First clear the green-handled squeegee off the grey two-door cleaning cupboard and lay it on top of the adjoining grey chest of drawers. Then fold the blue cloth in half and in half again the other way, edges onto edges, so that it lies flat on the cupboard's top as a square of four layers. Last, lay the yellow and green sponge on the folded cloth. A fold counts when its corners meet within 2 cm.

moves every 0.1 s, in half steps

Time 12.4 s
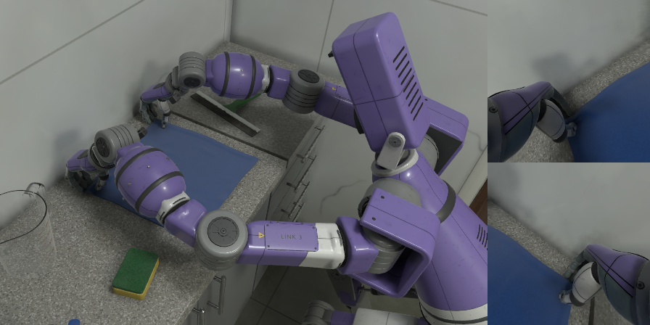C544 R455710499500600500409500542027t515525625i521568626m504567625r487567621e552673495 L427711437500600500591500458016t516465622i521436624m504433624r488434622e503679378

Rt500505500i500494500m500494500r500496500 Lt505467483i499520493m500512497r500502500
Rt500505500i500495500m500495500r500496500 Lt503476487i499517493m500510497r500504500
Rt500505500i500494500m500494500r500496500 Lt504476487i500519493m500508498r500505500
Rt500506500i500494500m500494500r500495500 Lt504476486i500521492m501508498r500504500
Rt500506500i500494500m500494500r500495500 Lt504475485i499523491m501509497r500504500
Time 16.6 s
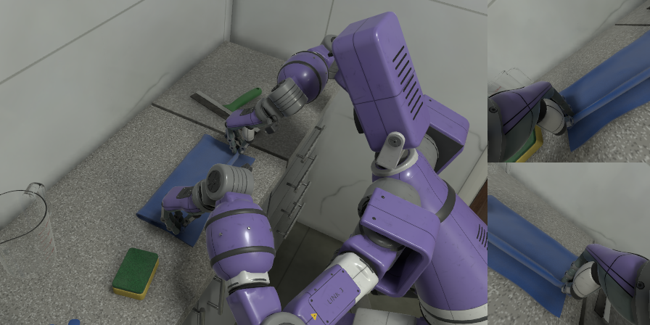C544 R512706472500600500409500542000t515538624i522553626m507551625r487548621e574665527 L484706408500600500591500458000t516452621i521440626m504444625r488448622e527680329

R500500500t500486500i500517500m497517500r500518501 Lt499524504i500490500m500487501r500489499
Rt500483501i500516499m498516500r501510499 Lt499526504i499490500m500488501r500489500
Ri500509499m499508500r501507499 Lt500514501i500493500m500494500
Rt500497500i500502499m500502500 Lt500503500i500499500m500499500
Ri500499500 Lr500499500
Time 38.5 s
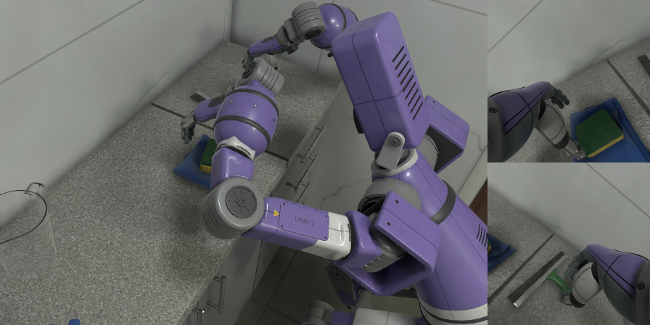C544 R524680517500600500411500546031t515524624i521570625m504570625r488570622e604663543 L494682455500600500598500480086t515504624i521403625m504403625r487402622e507658380

L475454450e509488455
L477462458
L485476469
L493488487
hold
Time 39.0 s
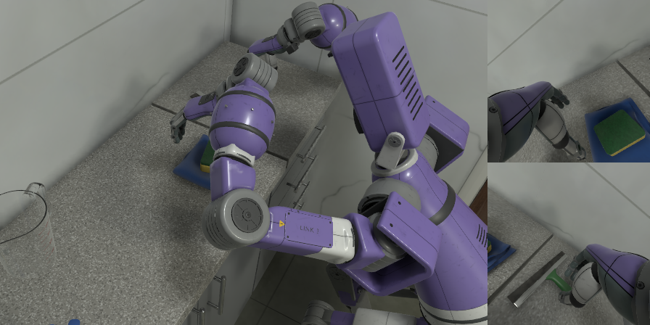C544 R524680517500600500411500546031t515524624i521570625m504570625r488570622e604663543 L490676447500600500598500480086t515504624i521403625m504403625r487402622e509656372

hold
L500500500
hold
hold
hold
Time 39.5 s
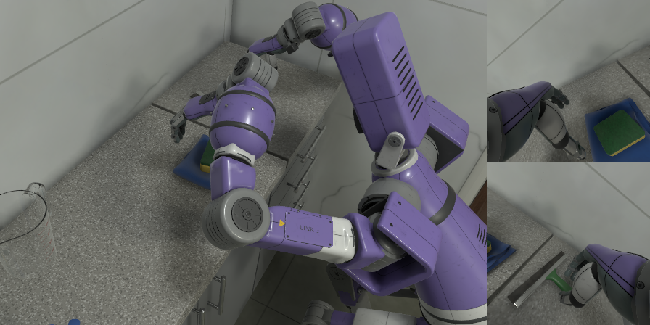C544 R524680517500600500411500546031t515524624i521570625m504570625r488570622e604663543 L490675447500600500598500480086t515504624i521403625m504403625r487402622e509656372

hold
hold
hold
hold
hold
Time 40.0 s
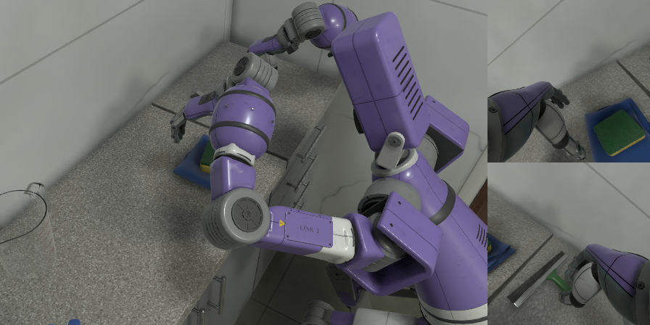C544 R524680517500600500411500546031t515524624i521570625m504570625r488570622e604663543 L490675447500600500598500480086t515504624i521403625m504403625r487402622e509656372

done
